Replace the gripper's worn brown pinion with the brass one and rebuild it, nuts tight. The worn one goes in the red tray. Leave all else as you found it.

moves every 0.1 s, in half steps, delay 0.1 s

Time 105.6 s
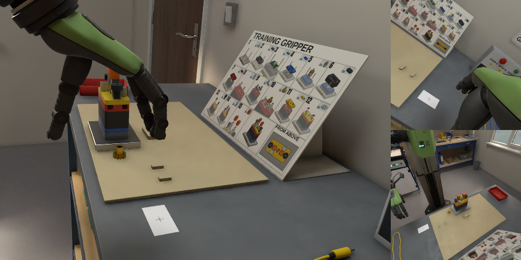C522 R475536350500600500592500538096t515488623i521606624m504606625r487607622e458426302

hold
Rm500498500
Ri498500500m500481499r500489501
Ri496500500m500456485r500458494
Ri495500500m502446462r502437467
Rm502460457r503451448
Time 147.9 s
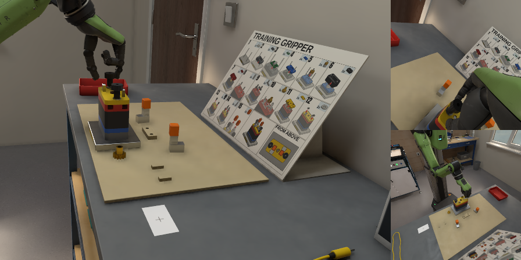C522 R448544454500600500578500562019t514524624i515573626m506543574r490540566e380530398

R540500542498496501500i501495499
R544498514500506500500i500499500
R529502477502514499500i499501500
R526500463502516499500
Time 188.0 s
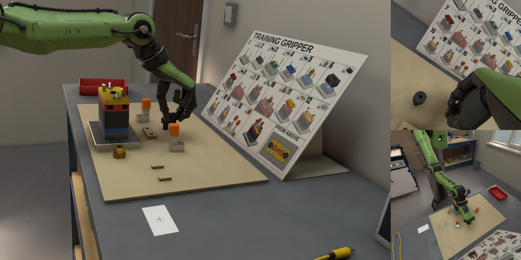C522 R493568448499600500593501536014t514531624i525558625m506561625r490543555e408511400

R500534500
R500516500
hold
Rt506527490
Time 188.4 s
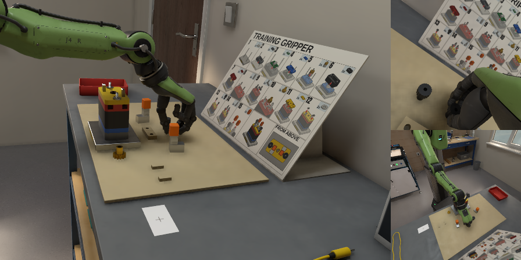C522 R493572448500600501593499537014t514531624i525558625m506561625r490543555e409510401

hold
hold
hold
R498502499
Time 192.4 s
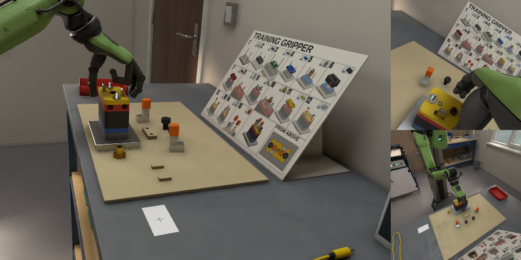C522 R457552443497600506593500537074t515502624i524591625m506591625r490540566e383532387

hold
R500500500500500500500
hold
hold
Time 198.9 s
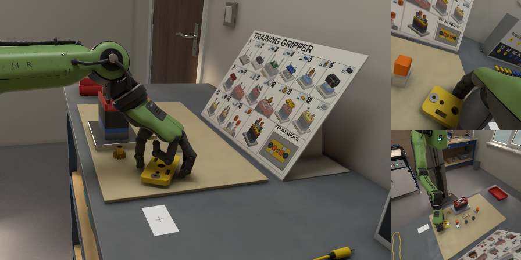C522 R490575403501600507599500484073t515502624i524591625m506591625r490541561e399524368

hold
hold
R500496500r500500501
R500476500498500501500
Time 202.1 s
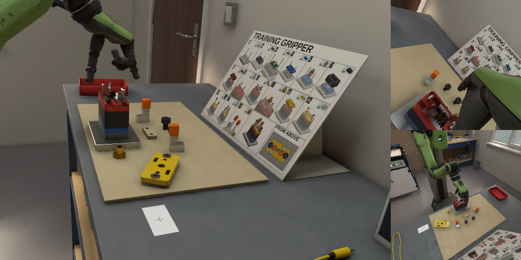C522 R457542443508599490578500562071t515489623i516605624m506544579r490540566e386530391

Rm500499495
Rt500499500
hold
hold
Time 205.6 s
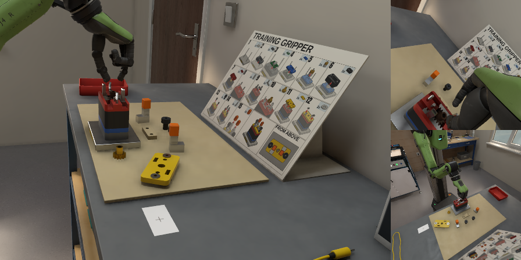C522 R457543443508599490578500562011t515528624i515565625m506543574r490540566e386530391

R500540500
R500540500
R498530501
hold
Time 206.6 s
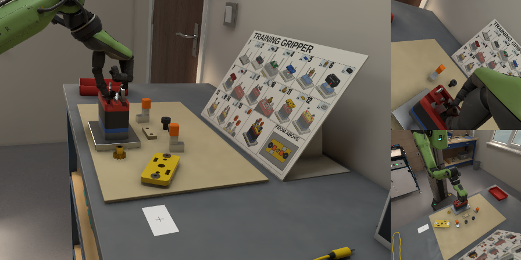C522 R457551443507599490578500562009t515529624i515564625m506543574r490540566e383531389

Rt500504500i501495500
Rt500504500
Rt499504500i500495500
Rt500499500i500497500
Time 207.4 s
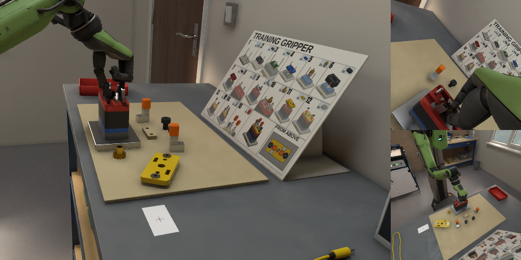C522 R457551443508599490578500562002t515534624i516558626m506543572r490541564e383531389

R500490500i501495499m500500497r500500497
R500488500t500505499r500501498
R500488500
R500484500
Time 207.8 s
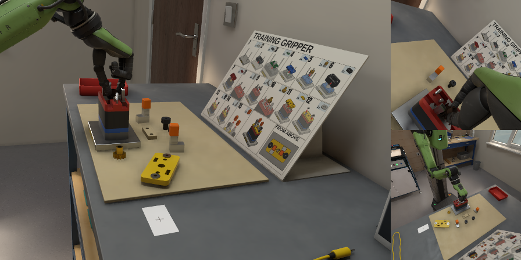C522 R457549443508599490578500562002t515534624i516559626m507543569r490541561e384531390

R500480500
R500476500
R500470500
R501462502
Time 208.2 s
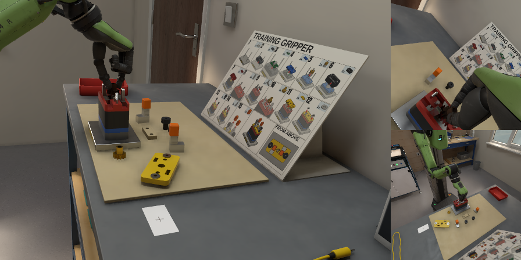C522 R457545443508599490578500562002t515534624i516558626m507543569r490541561e386530391

R500454500500502500500
R500454500
R500464500
R500476500
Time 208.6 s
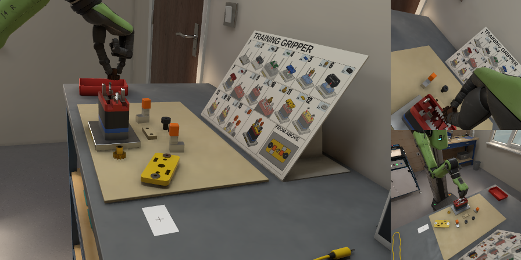C522 R457535443508599490579500561002t515534624i516558626m507543569r490541561e389528393

hold
R498496501
hold
hold
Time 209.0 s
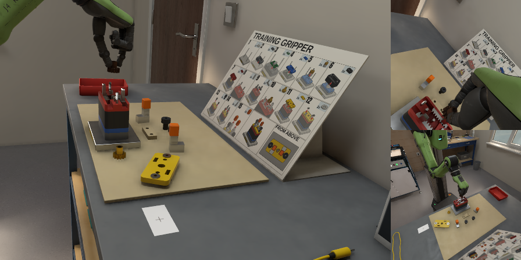C522 R457533443508599490579500561002t515534624i516558626m507543569r490541561e390527394

B500500504
B502500516
B504500534
R501502504 B506500550
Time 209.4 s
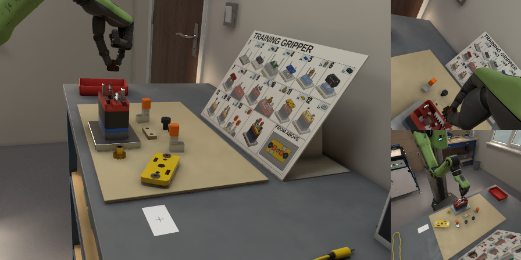C522 R455533450508599491576500565002t515534624i516558626m507543569r490541561e390527398

R502502506 B507500560
R499500504 B507500565
B507500563
B506500554
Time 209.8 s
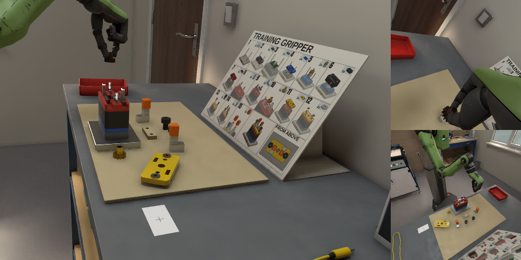C522 R445533479509599492563500578002t515534624i516558626m507543569r490541561e391527415

B504500540
B502500522
R501498496
hold
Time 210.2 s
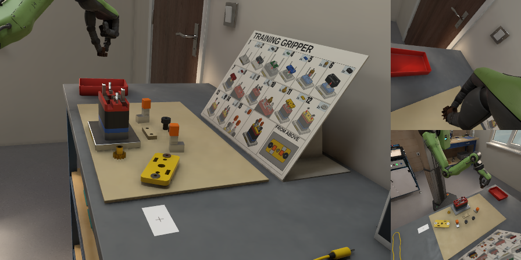C522 R439533490510599493556500583002t515534624i516558626m507543569r490541561e390527422

hold
hold
hold
R490508524500492500500
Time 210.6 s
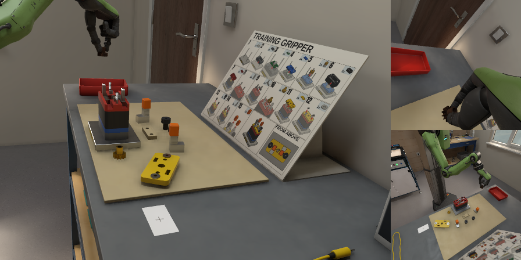C522 R440533489510599493557500582002t515534624i516558626m507543569r490541561e391527421

R480518546500482500500
R471526569500474500500
R465530584500470500500
R461534591500470500500
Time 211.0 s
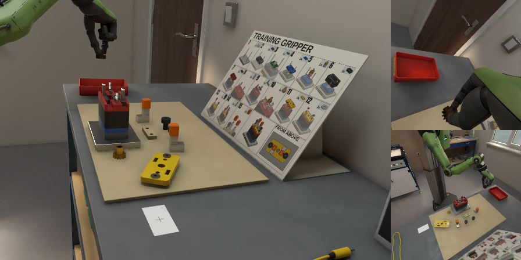C522 R434538502511599494542500591002t515534624i516558626m507543569r490541561e385525429

R461534591502472499500
R461534591502474499500
R461534591502476499500
R461532591502478499500
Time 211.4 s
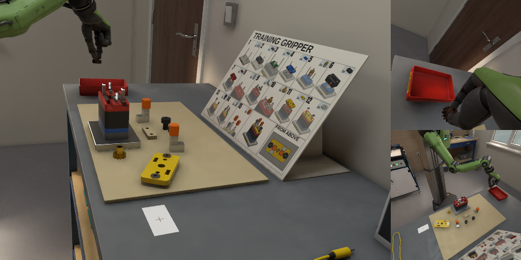C522 R426546522512599497523500597002t515534624i516558626m507543569r490541561e381520440

R460532589500480500500
R463530584500482500500
R469526572502486499500
R481514541
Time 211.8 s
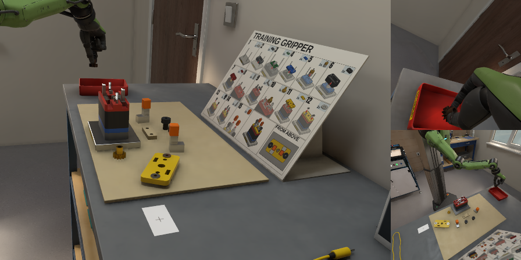C522 R419552539512599498510501599002t515534624i516558626m507543569r490541561e380510451

R491504513
hold
hold
R500524500
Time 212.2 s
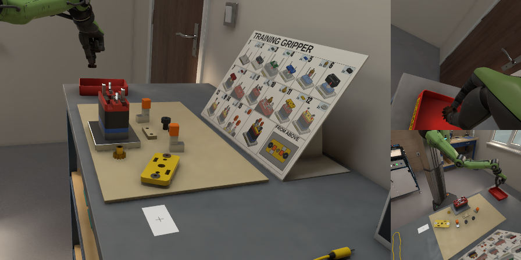C522 R418553541512599499510500600002t515534624i516558626m507543569r490541561e380509452

R501548502500502500500
R500566500500504500500
R500570500
R499564498500502500500
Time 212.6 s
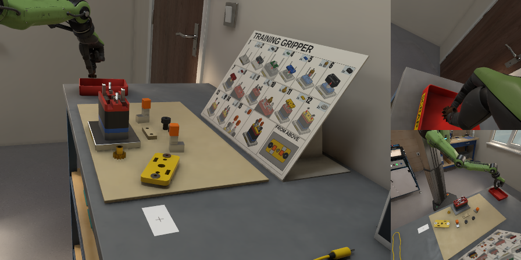C522 R418566541512599499511500599002t515534624i516558626m507543569r490541561e381509452

R502548499500502500500
R502532499502502499500
R500522500
R500512500
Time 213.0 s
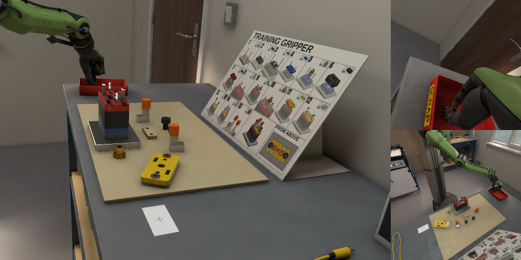C522 R418574541513599499513500599002t515534624i516558626m507543569r490541561e383507453

R500502500500500500500
hold
hold
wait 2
Rt500502499i500497499
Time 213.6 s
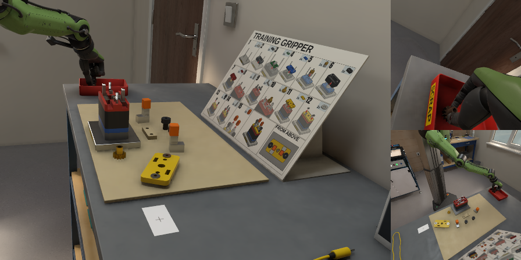C522 R418574541513599499513500599002t515534624i516558626m507543569r490541561e383507453

Rt501500500i500499500
Rt500499500i500502500
Rt500498500i500503500
Rt500496500i500504500
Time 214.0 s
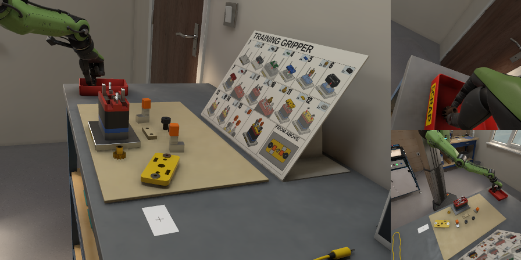C522 R418574541513599499513500599004t515532624i516560626m507543569r490541561e383507453

Rt500492500i499509500m500500501r500500501
Ri499509500m500500502r500499503
Rm500499503r500499504
R500500500i500502500m500500502
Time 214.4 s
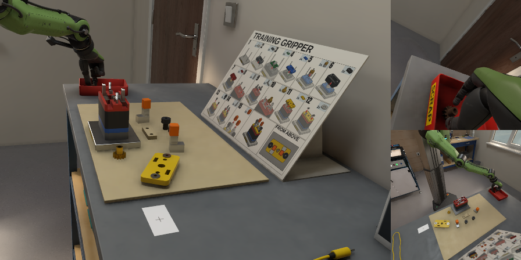C522 R418574541513599499513500599016t515525624i515569626m507543571r490540564e383507453

Rm500500502r500500502
Rm500500502
Rm500500502r500500501
R500486500
R500460500500498500500
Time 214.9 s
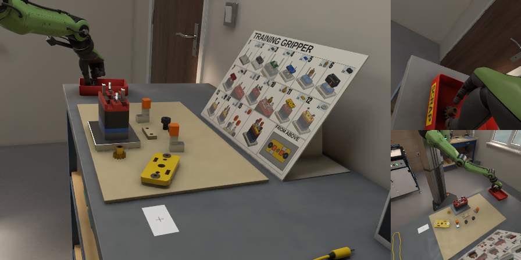C522 R418573541513599499513500599017t515524624i515570626m507543574r490540566e383507453

R505440490
R516432470498504501500
R525432451498508501500
R532432440500512500500
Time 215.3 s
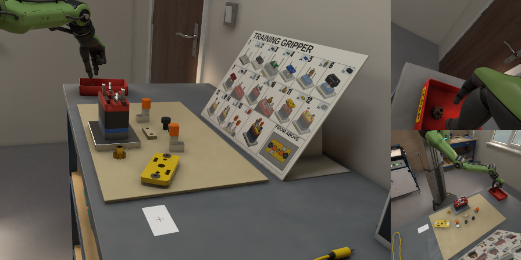C522 R421559535512599498515500599017t515524624i515570626m507543574r490540566e380514447

R535436435500514500500
R534436433498516501500
R536440433498518501500
R539446428498520501500
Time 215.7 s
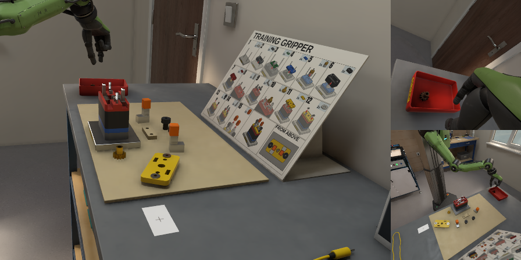C522 R428546521512599498526499597017t515524624i515570626m507543574r490540566e382520440

R543460422498524501500
R546474417498528501500
R547484413498530501500
R549490412500532500500
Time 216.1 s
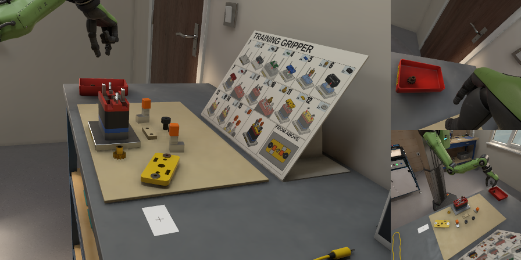C522 R437539504511599495544500590017t515524624i515570626m507543574r490540566e387524430

R549492412500532500500
R547494413498534501500
R547494413498536501500
R549494412500538500500
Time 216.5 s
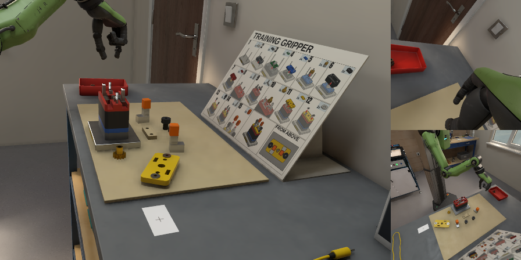C522 R447538485509599492565500576017t515524624i515570626m507543574r490540566e394527417

R547492415500538500500
R543492420498538501500
R530496441498528501500
R517498472
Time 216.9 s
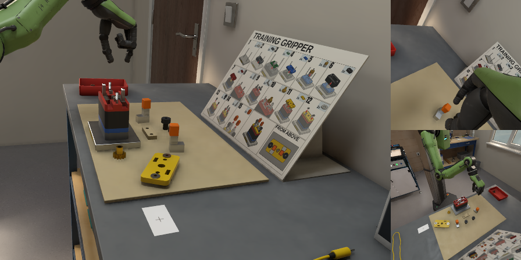C522 R455536469507599490583500556017t515524624i515570626m507543574r490540566e401527406

R504498493
R500498500500500500500
hold
R499500498500500500500
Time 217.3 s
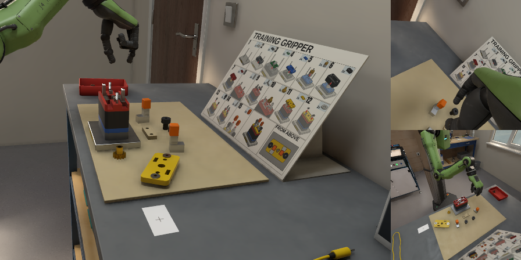C522 R456536469507599490583500555017t515524624i515570626m507543574r490540566e402526405

B499500496
R500500500 B498500484
B497500466
R501500498 B495500449
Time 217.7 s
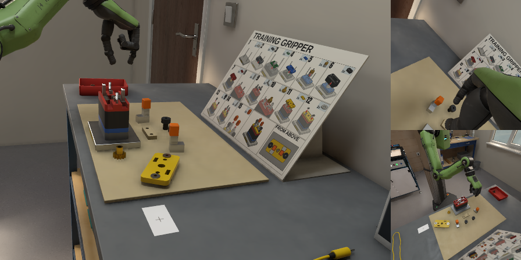C522 R458536461506599489586500551017t515524624i515570626m507543574r490540566e402526400

R501500496 B493500438
B493500434
R498498499500500500500 B493500436
B494500444
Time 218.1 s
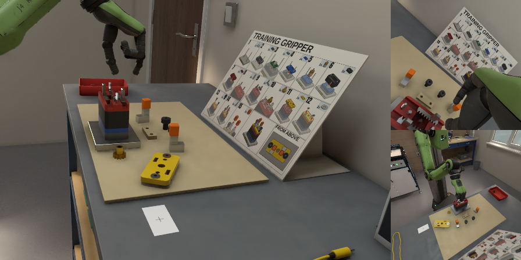C522 R465536430504599488594500534017t515524624i515570626m507543574r490540566e398526381

B495500457
B497500474
R501500502
R501500504
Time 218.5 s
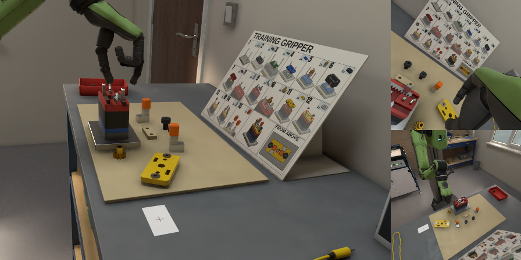C522 R466536416503599488597500526017t515524624i515570626m507543574r490540566e395527373

hold
hold
hold
hold
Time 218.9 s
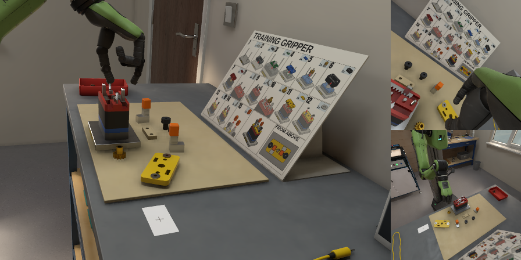C522 R467536417503599488597500526017t515524624i515570626m507543574r490540566e395526374

R500532500504506501500
R500566500511512503500
R499590498516518504500
R499596496518518503500
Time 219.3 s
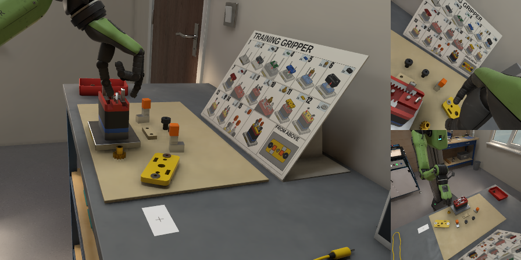C522 R467548417501600495598500519017t515524624i515570626m507543574r490540566e391529371

R499594496517516501500
R499580498515512500500
R500546500508508500500
R500514500
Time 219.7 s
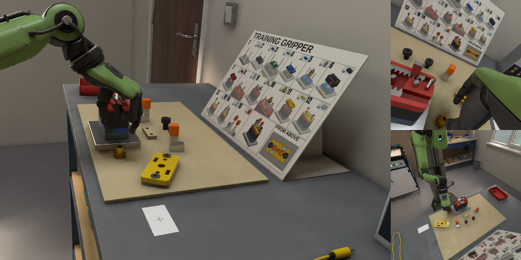C522 R466564417500600505600500509017t515524624i515570626m507543574r490540566e385532368

R500500500500500500500
hold
R500502500t500501500i500499499
R499516498500498500500
R499530498
R498532499500496500500
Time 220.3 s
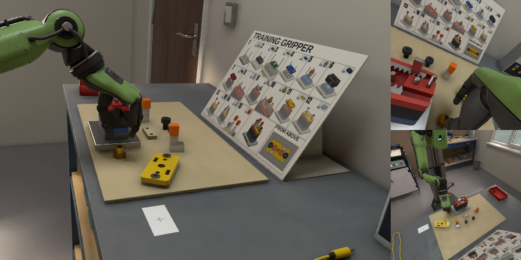C522 R466566417500600504600500510016t515525624i516569625m507543574r490540566e384532367

R500526500
R500524500500498500500
R500522500500498500500
hold
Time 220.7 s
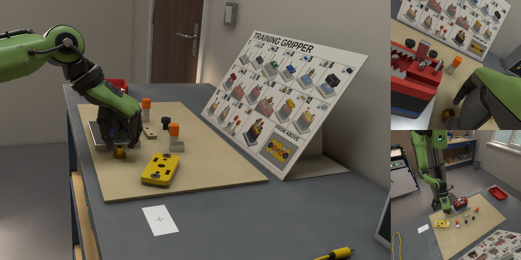C522 R466572417499600504599500512016t515525624i516569625m507543574r490540566e383533367

R498504501
hold
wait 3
R502500499
R501500498
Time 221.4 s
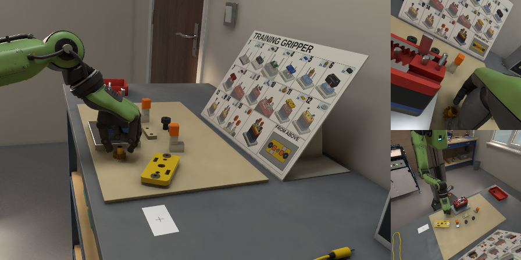C522 R466573417500600504599500512016t515525624i516569625m507543574r490540566e383533367

hold
hold
hold
R501500502
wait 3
Rt500505500i499497500
hold
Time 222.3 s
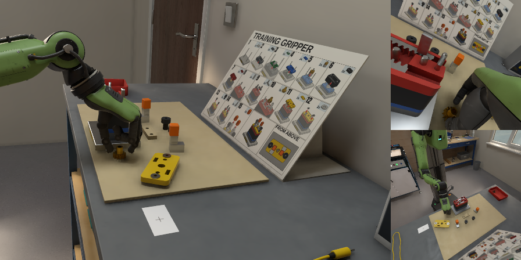C522 R467573417500600504599500512014t515526624i515568625m507543574r490540566e383533367

Rt500505500i500497500
Rt500504500i500496500m499501500
Rt500504500
Rt500505500i500496500
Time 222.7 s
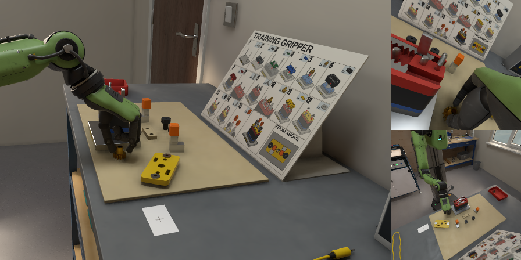C522 R467573417500600504599500512007t515532625i515564625m506544574r490540566e383533367

Rt500505500i501496500
Rt500505500i501496500
Rt500501500i501496500
Rt500504499i500497499
